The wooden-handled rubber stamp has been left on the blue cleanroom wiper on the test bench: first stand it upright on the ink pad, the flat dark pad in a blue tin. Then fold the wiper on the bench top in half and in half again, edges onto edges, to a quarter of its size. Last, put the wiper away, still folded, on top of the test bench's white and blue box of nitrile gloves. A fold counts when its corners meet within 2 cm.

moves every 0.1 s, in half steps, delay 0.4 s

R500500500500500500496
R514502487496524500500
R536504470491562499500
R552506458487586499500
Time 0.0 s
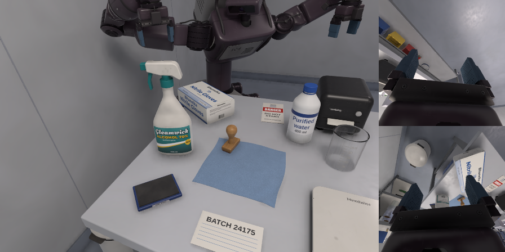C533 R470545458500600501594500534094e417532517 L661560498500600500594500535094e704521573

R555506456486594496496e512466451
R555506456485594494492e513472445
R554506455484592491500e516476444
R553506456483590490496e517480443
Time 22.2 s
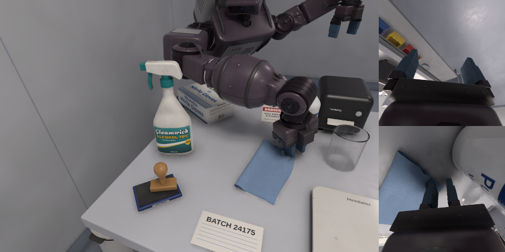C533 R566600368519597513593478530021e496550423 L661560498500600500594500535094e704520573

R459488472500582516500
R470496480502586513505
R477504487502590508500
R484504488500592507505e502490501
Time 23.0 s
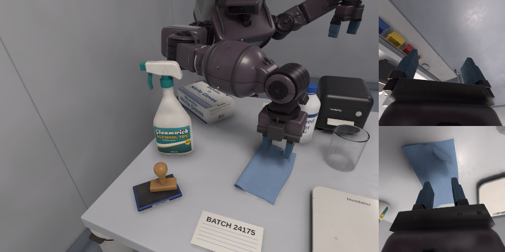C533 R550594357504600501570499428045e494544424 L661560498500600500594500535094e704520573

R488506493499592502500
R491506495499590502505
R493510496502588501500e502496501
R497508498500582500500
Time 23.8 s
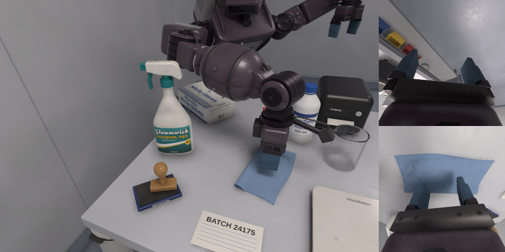C533 R546597354500600500449500414060e495543424 L661560498500600500594500535094e704520573

R499522497
R498540496
R498544499
R500530500
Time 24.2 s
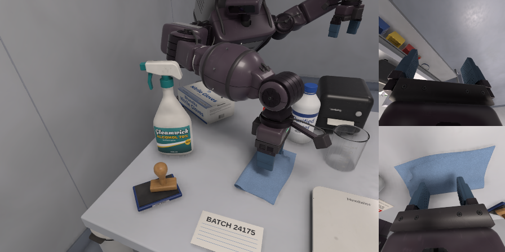C533 R546597354500600500441500419060e494543424 L661560498500600500594500535094e704520573

R500516500
R500508500500496500500
R495506504500486500500
R491506511500474500500
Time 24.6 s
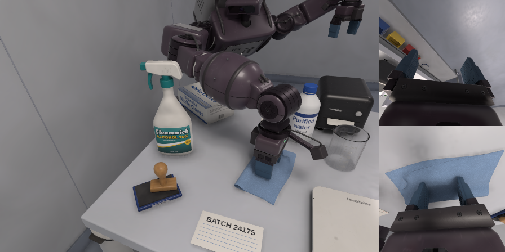C533 R545604354500600500441500419060e495547424 L661560498500600500594500535094e704520573

R488506514500470500500
R486506513500468500500
R486506513500468500500
R485506514500468500500
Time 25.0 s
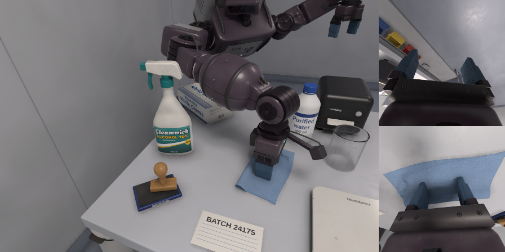C533 R545605355500600500449500414060e493547424 L661560498500600500594500535094e704520573

R485506514499468502500
R486506513501468503500
R487502511502470501500
R490496510500474500497
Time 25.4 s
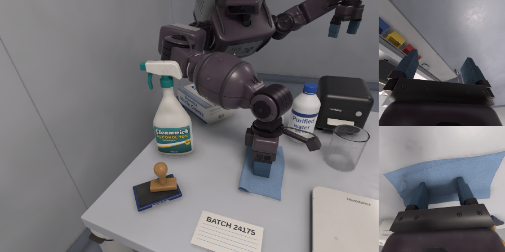C533 R542605358501600500470500405060e488546425 L661560498500600500594500535094e704520573

R493480508
R498464508500500500490e493476505
R502464517504526498483
R499476530506550494470
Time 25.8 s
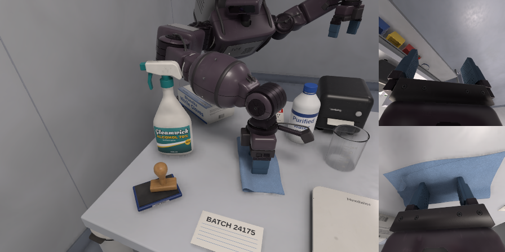C533 R540605360500600500490500400060e484546426 L661560498500600500594500535094e704520573

R498490536507566495500
R500494539510570494474
R502494540510570494500
R500496537511566497500
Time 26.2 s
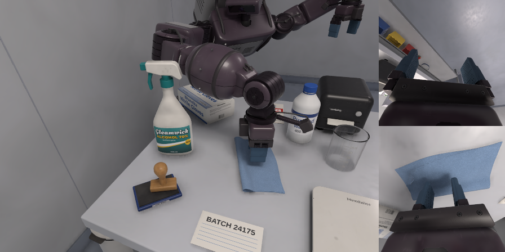C533 R540599363501600501480501402033e482542427 L661560498500600500594500535094e704520573

R499498522507542500500e487488506
R500500507503516499500
R502500501
hold
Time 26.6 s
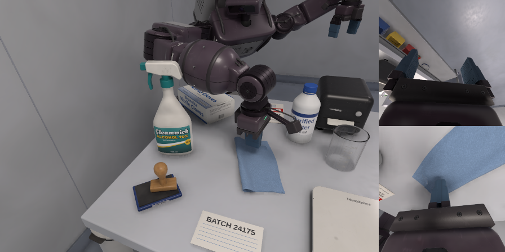C533 R539597371506600506435509424000e476541429 L661560498500600500594500535094e704520573

R502504501500500500500
R506522506500506500500
R511538513500510500500
R513542514500508500500
R512532511500502500510
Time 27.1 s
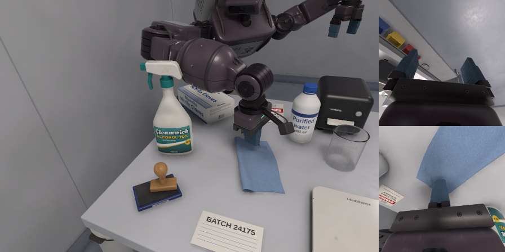C533 R539597373508599507426510433000e474540430 L661560498500600500594500535094e704520573

R511516509500500500509
R508506507500500500516
R508506507
R506506506500500500521
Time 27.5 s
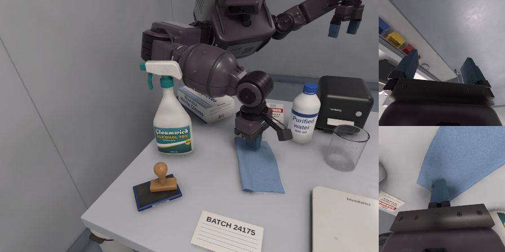C533 R541604375508599507423510437000e474542429 L661560498500600500594500535094e704520573

R506506506
R505506503502500501508
R508506507
R508506507501500498508
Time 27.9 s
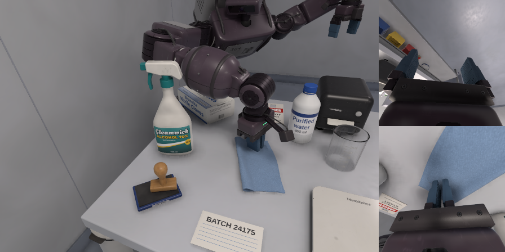C533 R543604377508599506423510437019e475542429 L661560498500600500594500535094e704520573

R508506507
R504506505
R505506503
R503506502499500502500
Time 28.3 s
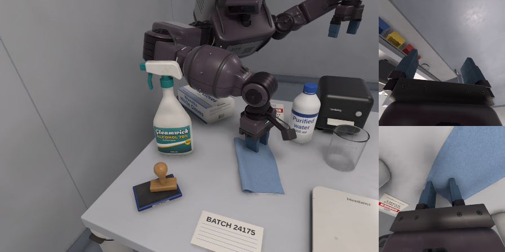C533 R545604378507600507423510437038e475542429 L661560498500600500594500535094e704520573

R502508501491500511500
R502504501485500519500
R502490501
R498474499499500502493
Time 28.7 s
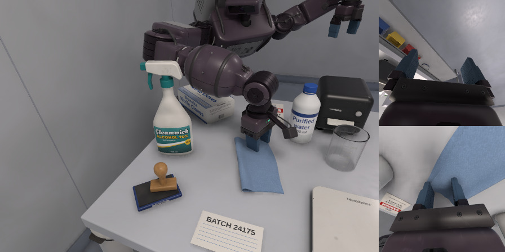C533 R546604379508599506423510437040e475542429 L661560498500600500594500535094e704520573

R489466487504500498494
R484468475501500498488
R482472467
R481474468
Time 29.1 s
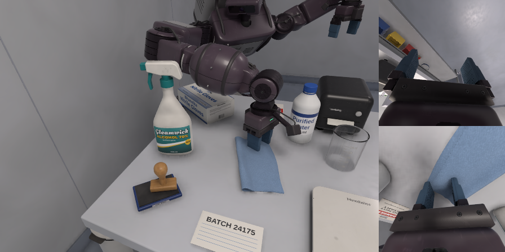C533 R546603379499600499422498437040e476540429 L661560498500600500594500535094e704520573

R488482481
hold
hold
hold
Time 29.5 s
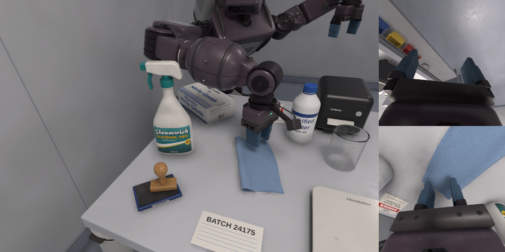C533 R543597374500600500422500437034e476539429 L661560498500600500594500535094e703520573

hold
hold
R498502464500498500500e523500492
R493502427500496500500e550510481
R493502408502496501500e568518479
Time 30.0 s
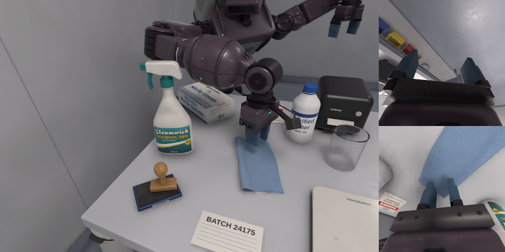C533 R542595372500600500422500437028e477538429 L661560498500600500594500535094e704520573

R491502412500496500500e576518477
R483500417
R475500423500498500500
R461502439500498500500
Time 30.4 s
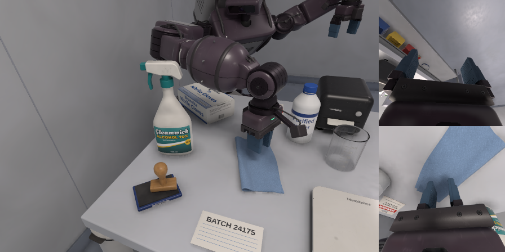C533 R541595360500600500424500435028e485540426 L661560498500600500594500535094e704520573

R452502454
R442500464
R445502471
R463502481
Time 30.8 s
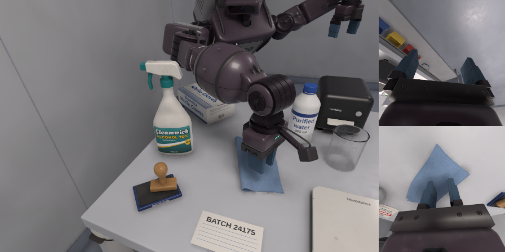C533 R536595344500600501425501434028e501545423 L661560498500600500594500535094e703520573

hold
hold
hold
R503524499
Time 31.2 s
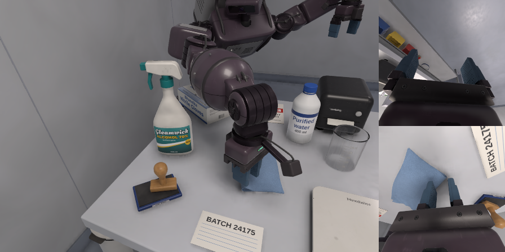C533 R526595338500600500425500434028e507548423 L661560498500600500594500535094e704520573

R504542500500498500500
R504544500
R503530499
R502522501
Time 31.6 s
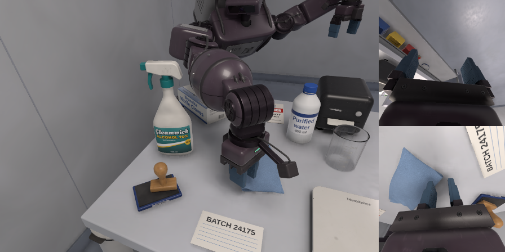C533 R526596338500600500425500434028e507549423 L661560498500600500594500535094e704520573

R499520502
R500514500
R500508500500500500496
R502508501
